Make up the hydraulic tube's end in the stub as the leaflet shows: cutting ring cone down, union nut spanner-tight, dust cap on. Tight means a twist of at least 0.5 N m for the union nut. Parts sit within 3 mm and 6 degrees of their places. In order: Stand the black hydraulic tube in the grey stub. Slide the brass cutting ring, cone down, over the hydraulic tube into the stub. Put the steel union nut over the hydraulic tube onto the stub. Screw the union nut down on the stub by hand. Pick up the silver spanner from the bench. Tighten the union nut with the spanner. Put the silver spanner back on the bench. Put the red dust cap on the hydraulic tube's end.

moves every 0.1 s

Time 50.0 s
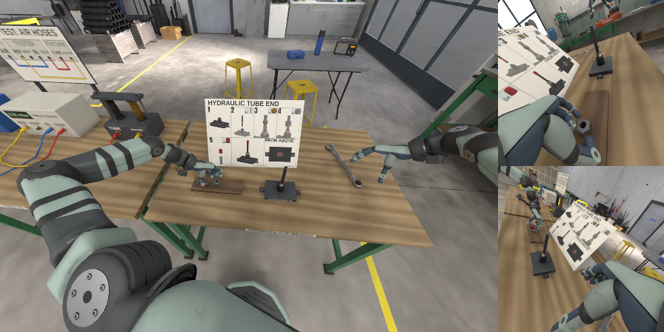C549 R593602335464591479449500586081t513490603i518589604m503589605r489590602e603548256 L461642350524591465418500442023t513486591i513436592m505463562r492466555e393572300 E525549

L508507506t500498500i500503499
L508510506t500499500i500501500
L506510503t500501500i500501500
L503510500t500498499i500503499m500500499r500500499
L502508499t501500500i500501500m500500501r500499500
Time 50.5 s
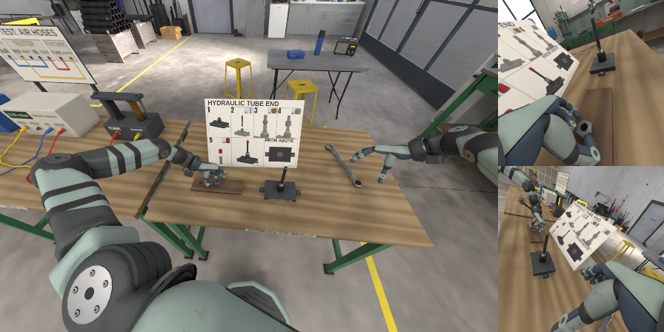C549 R593602335464591479449500586081t513490603i518589604m503589605r489590602e603548255 L464647353524591465418499442020t513484590i514439591m505463562r492466555e396571305 E525549

L501504499t500499500i500501500m500500501r500499500
Lt500499500i500499500m500500501r500500501
Lt500499500i500499500
Lt500499500i500502500
Lt501496500i501505500
Lt501495500
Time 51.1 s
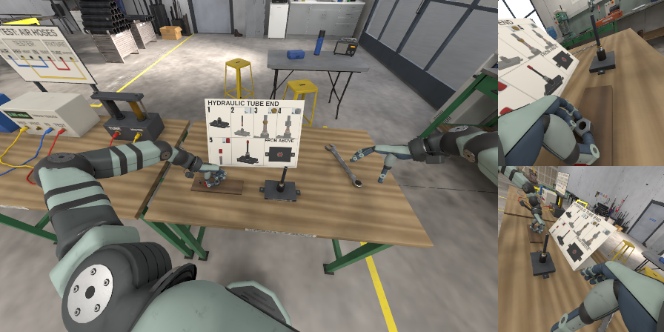C549 R593602335464591479449500586081t513490603i518589604m503589605r489590602e603548256 L464648353524591466418500442017t514482590i514441591m505463563r492466556e397571305 E525549

Li501505500
Li500505500
Lt500502500i499500500
Lt499500499i500502499m500500499r500500499
Lt500496498i501504498m500500497r500500497
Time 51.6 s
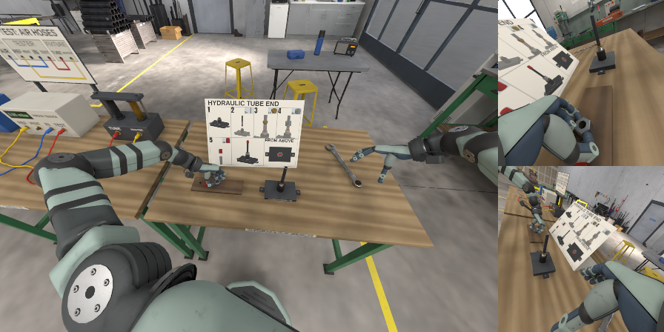C549 R593602335464591479449500586081t513490603i518589604m503589605r489590602e603548256 L464648353524591466418500442013t514480590i514445591m505463562r492466555e397571305 E525549

Lt500494498i501505498
L500494499m500500497
L501488499t501494499i501507498m500500497r500500498
L504484498501499500500r500500498
L509483498500498500500m500500497r500500498
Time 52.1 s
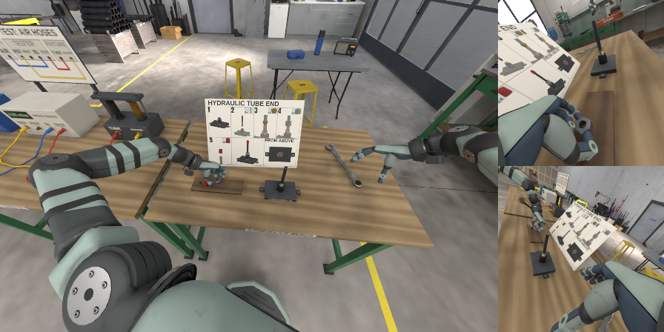C549 R593602335464591479449500586081t513490603i518589604m503589605r489590602e603548256 L465645353524591466419500442011t515478591i515446592m505463558r492466552e396571304 E525549

L519480498500495500500t500494498i501507497r500500498
L529476498500492500500
L536472498500489500500t500494497m500500498r500500498
L539470498500488500500
L541469498501488500500
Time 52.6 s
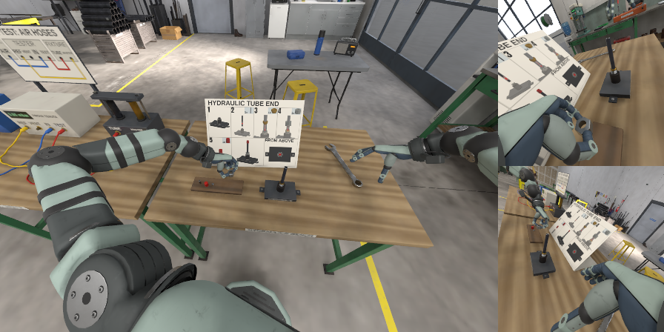C549 R593602335464591479449500586081t513490603i518589604m503589605r489590602e603548256 L482630353530591471430500428011t515478591i514445592m505463555r492466549e398567306 E525549

L541469497500488500500m500499498r500499498
L541469498500488499500e522484517
L541469498500488499500e526483518
L541470498500487500500e531480519
L541470497501488500500r500499499
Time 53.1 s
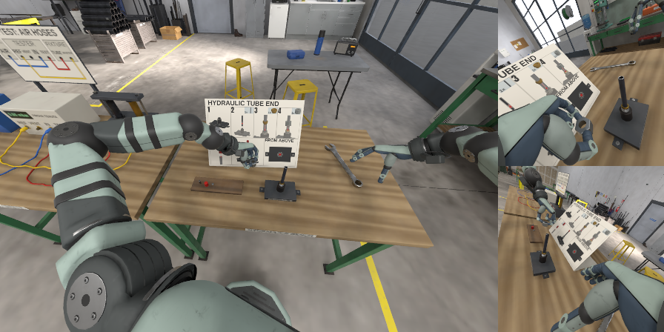C549 R593602335464591479449500586081t513490603i518589604m503589605r489590602e603548256 L502616353535591477446500416011t515478591i514445592m505462553r492465547e409558314 E525549

L540474495501490500500
L537480494500491500500
L533489492500494500500
L528498490500497500500
L522502490
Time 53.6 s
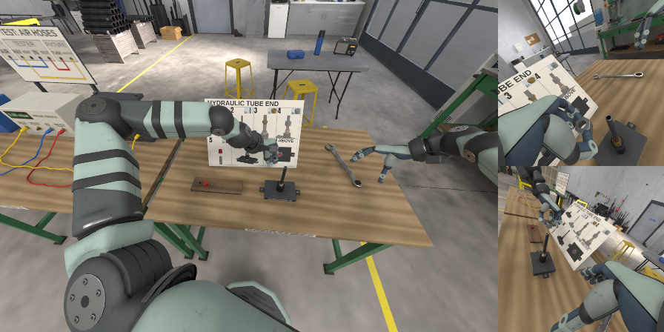C549 R592602335464591479449500586081t513490603i518589604m503589605r489590602e603548256 L522608350538591482458500409011t515478591i514445592m505462553r492464546e426548321 E525549

L516502492
L508501494
L502500497
hold
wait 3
L499500499
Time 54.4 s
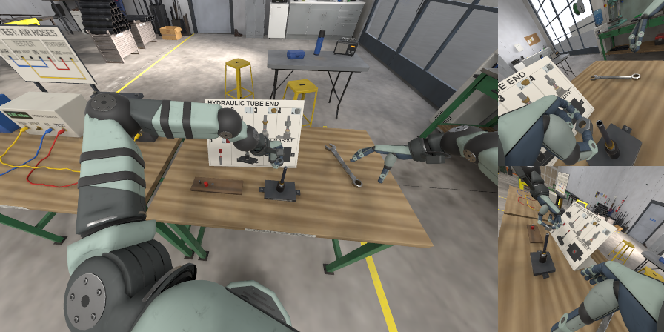C549 R593602335464591479449500586081t513490603i518589604m503589605r489590602e603548255 L525609348538591482458500409011t515478591i514445592m505462553r492464546e431547322 E525549

L498500499
hold
hold
L500499499
L501499499
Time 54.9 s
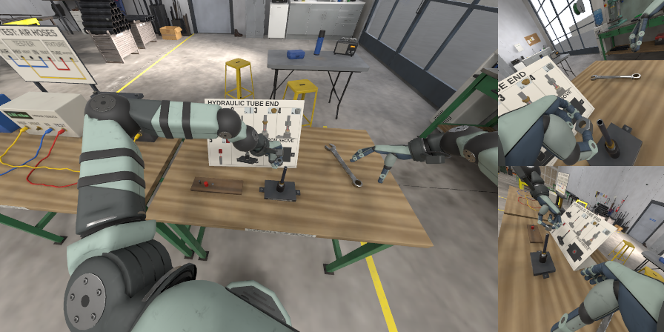C549 R593602335464591479449500586081t513490603i518589604m503589605r489590602e603548255 L525609348538591482458500409011t515478591i514445592m505462553r492464546e430547322 E525549

L506499496499500500500
L511500493
L513501492499500501500
L513503493499500501500
L508507496
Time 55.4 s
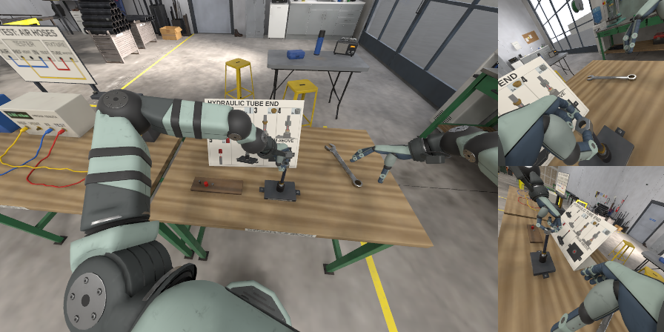C549 R592602335464591479449500586081t513490603i518589604m503589605r489590602e603548256 L530610346537591481458498409011t515478591i514445592m505462553r492464546e436545323 E525549

L502510498
L499509499
L499507498
L499506499
L500504499
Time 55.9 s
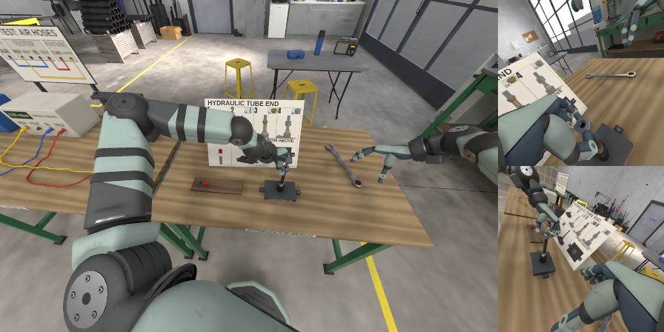C549 R592602335464591479449500586081t513490603i518589604m503589605r489590602e603548255 L531615345537591481458498409011t515478591i514445592m505462553r492464546e438547324 E525549

L500502499
L499500499t499495498e500505502
hold
L499499499
L499501499500499500500
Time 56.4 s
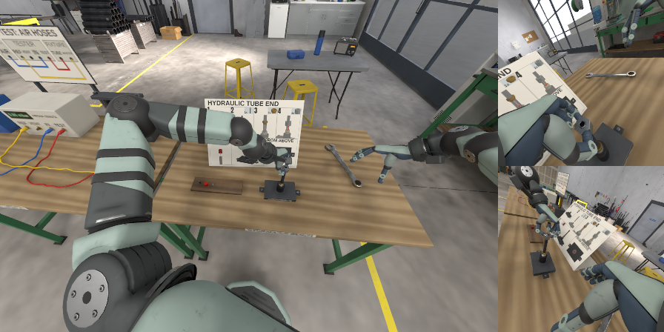C549 R593602335464591479449500586081t513490603i518589604m503589605r489590602e603548255 L531615345537591481458498409011t514478591i514445592m505462553r492464546e437549324 E525549

L499507499500495500500
L499515499501489499500
L500522498502485499500
L500525498502483499500
L499527498502482500500
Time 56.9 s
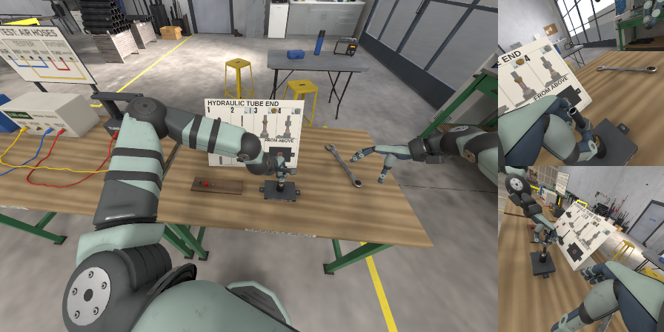C549 R592602335464591479449500586081t513490603i518589604m503589605r489590602e603548255 L531626346541591492480500402011t514478591i514445592m505462553r492464546e444551326 E525549

L499526499502482500500
L500521499502486499500
L499516499501491499500
L499511499
L499508499500498500500
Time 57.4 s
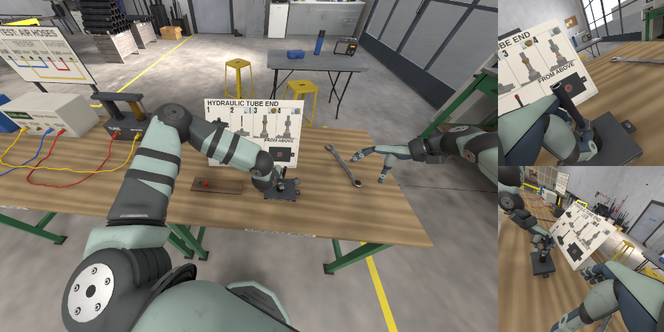C549 R592602335464591479449500586081t513490603i518589604m503589605r489590602e603548255 L531635346543590501498502400011t514478591i514445592m505462553r492464546e455555328 E525549

L499504499
hold
L499500499
hold
L499500499500501500500
L499500500499505501500
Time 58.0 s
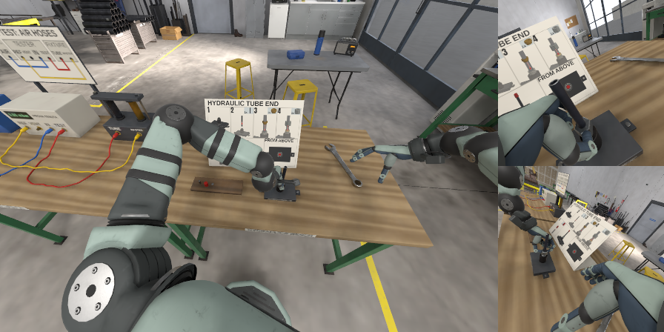C549 R592602335464591479449500586081t513490603i518589604m503589605r489590602e603548256 L531636346543590501498502400011t514478591i514445592m505462553r492464546e456555328 E525549

L500500501498512501500
L500500501498525501500e468502500
L500500501499537500500
L501500501500546499500t500494497i502508496
L501500501501551499500
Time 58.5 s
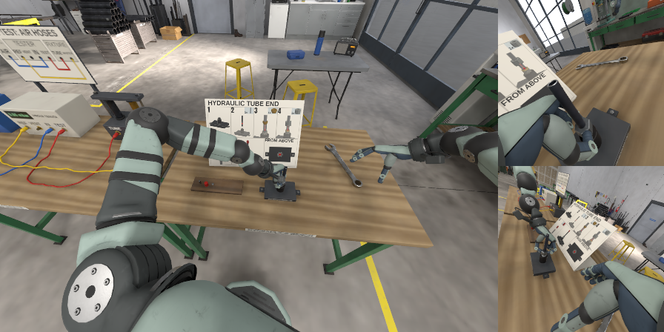C549 R593602335464591479449500586081t513490603i518589604m503589605r489590602e603548256 L531636346536591478450499413011t514478591i515446591m505462553r492464546e441557328 E525549

L502499501501553499500
L502499501500553499500t499492497i501509496
L502499500500552500500t499492497
L502499499500552500500
L502499499500552500500
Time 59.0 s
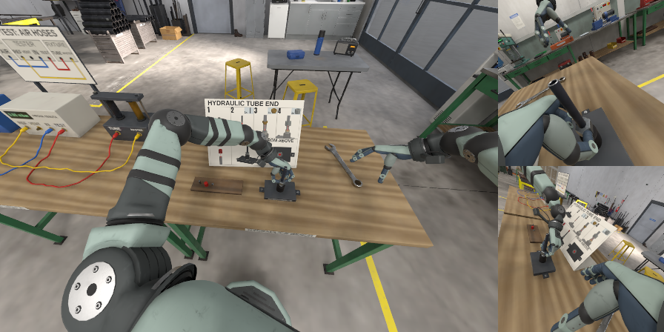C549 R593602335464591479449500586081t513490603i518589604m503589605r489590602e603548256 L531636346500591458400500499011t515478591i515446591m505462553r492464546e452559329 E525549

L502500499500552500500
L501499498500549500500
L501499497500544500500t499494498i501507498
L500499498500532500500t500498499i501502499
L499499498500519500500t500501500i500499500
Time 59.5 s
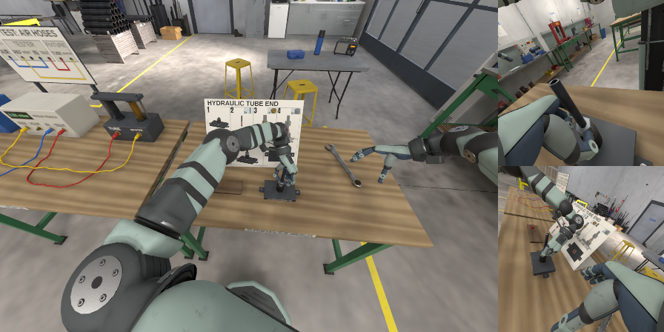C549 R592602335464591479449500586081t513490603i518589604m503589605r489590602e602548255 L530636346472591469426500567012t515478591i515445592m505462553r492464546e480569325 E525549

L499497499500504500500
L498496500500490500500t499501500
L497497500500474500500t499501500i500499500
L497499500500461500500t499504500i499497500
L496499500500452500500t499507499i499492499m500501503r500501503e438481512
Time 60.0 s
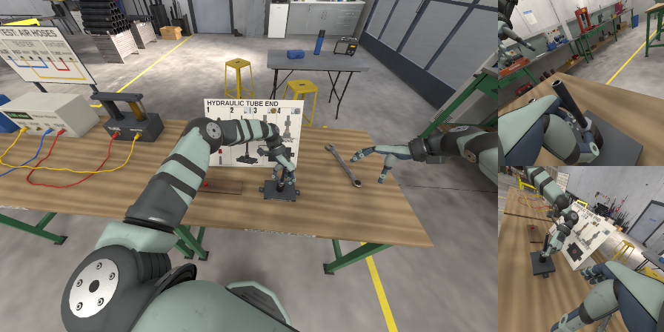C549 R592602335464591479449500586081t513490603i518589604m503589605r489590602e602548255 L531636346482591462409500541015t515480591i514443592m505462553r492464546e470563327 E525549

L496498499500447500500i499491499m500500505r500502505e431489508
L496498499501446500500i499494500m500500505r500502507e433495502
L497499499501446500500t500497500i500503501m500500507r500501507e446500498
L498499498501446499500t500493500i501508501m500501505
L499499498501445499500t501491500i501508500
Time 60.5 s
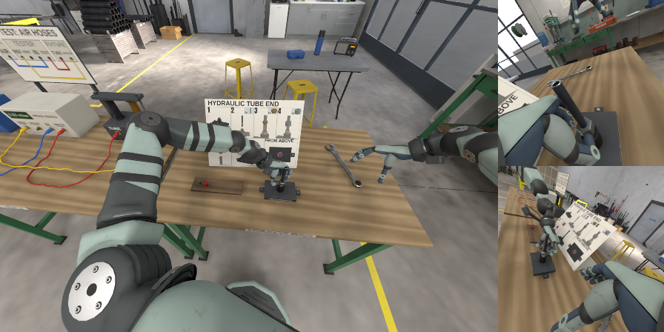C549 R593602335464591479449500586081t513490603i518589604m503589605r489590602e603548255 L531635346526591467421500439017t514482591i514441592m505463562r492466555e439560328 E525549

L499500498501449500500t500494499i501505498m500501500r500500499
L500501498500455500500t501488496i502511494m500500498r500500498
L501501499501468499500t502482492i504517490m500500497r500500497
L502501499501481500500t503480491i503517490
L503501500501496500500t504478490i502519489m500500497r500500498
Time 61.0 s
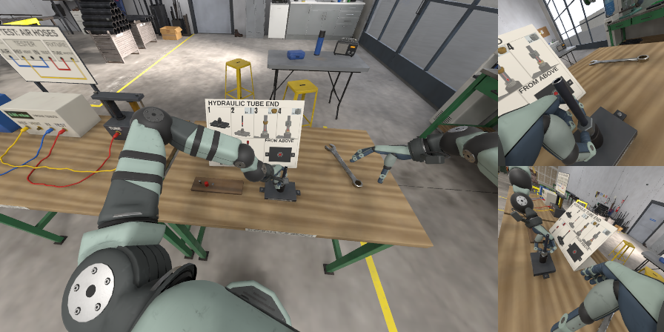C549 R593602335464591479449500586081t513490603i518589604m503589605r489590602e603548256 L531636346540591487469500405009t511476589i525445591m505464559r492466553e443557328 E525549

L504500500500510500500i495520488r500500498e496507501
L503500501500525500500t507479491m500500497r500500498
L502501502500539500500t508479490i501519489r500500498
L502502501500549500500t507480490i501517490m500500497r500500498
L503502501501554500500t506481490i501515492r500500498
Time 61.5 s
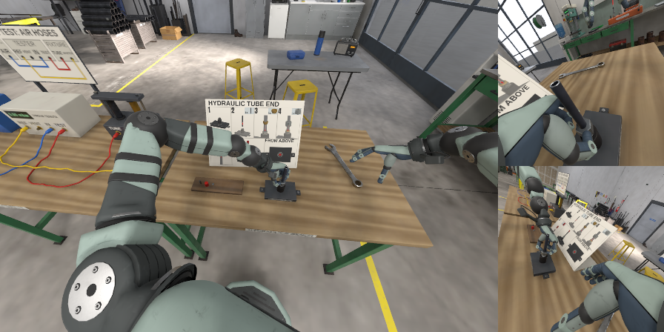C549 R593602336464591479449500586081t513490603i518589604m503589605r489590602e603548256 L532636346525591466421499439010t514477591i516445591m505464555r492466550e439560328 E525549

L503502500501556500500t504483491i501513494m500500498r500499498
L503502499501557500500t503485492i501512495m500499498
L503501498500556500500t502486493i502510496r500499499
L503501497500555500500r500499499
L502500497500553500500t501487494i502509497
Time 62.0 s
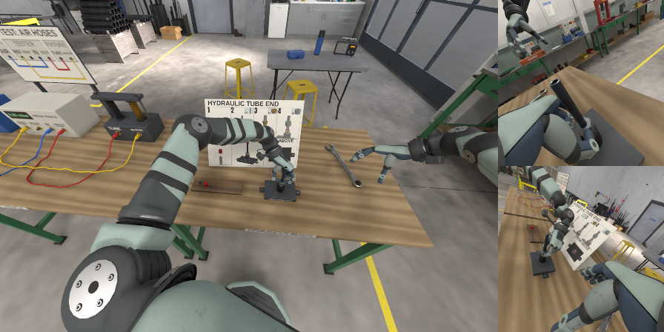C549 R593603335464591479449500586081t513490603i518589604m503589605r489590602e603548255 L531636346490591459403500523011t517478591i515445591m505463553r492465548e464562328 E525549

L501500497500547500500r500499499
L500500496500535500500i501509496
L500499496501522500500t500488495
L499499497501511500500
Lt500489495i501508497
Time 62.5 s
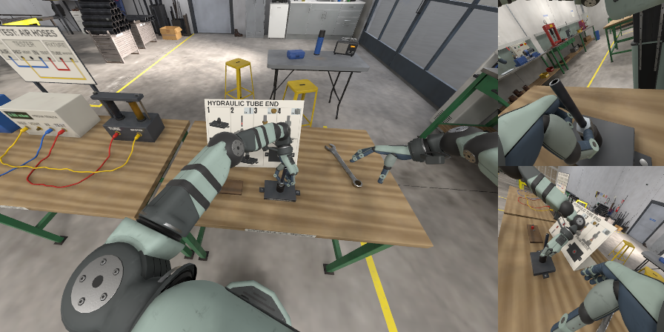C549 R592603335464591479449500586081t513490603i518589604m503589605r489590602e603548255 L531636345470591470428499570011t517477591i515445591m505463553r492464547e483571323 E525549

L499499497500502499500
Lt500490495i501507497
L499499497500501500500t500489495
hold
hold
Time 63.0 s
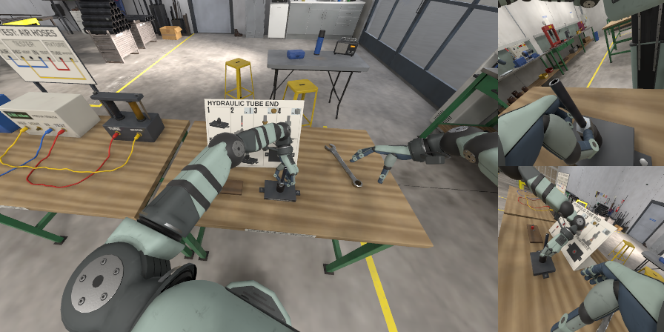C549 R592603335464591479449500586081t513490603i518589604m503589605r489590602e603548255 L531636345470591470429500570011t517477591i515445591m505463553r492464547e484571323 E525549

L499499497500503500500t500491496i501506498
L499499497500504500500t500497499i500502499
L499498497501496500500t500501500i500499500
L499497499501485500500
L498498500500471499500t500501500
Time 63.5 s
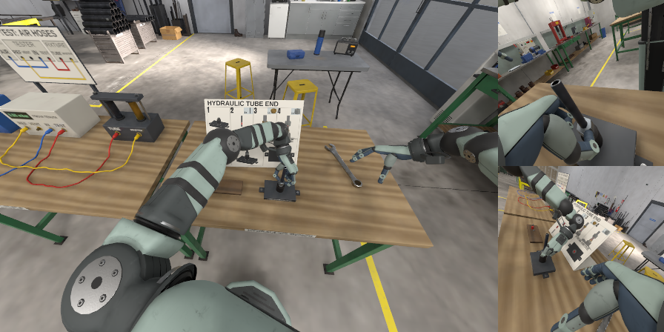C549 R592603335464591479449500586081t513490603i518589604m503589605r489590602e603548255 L531636345472591468424499564013t516479591i515444591m505463553r492464547e481569324 E525549

L497498499500459499500t500501500i500499500
L496498499500450500500t500503500i500497500
L496498499500446500500t499507500i499492500m500501503r500501502e429493508
L497499498501444500500t498509500i499490500m500501506r500502505
L497500499501444500500t498500499i500501500m500501509r500502508
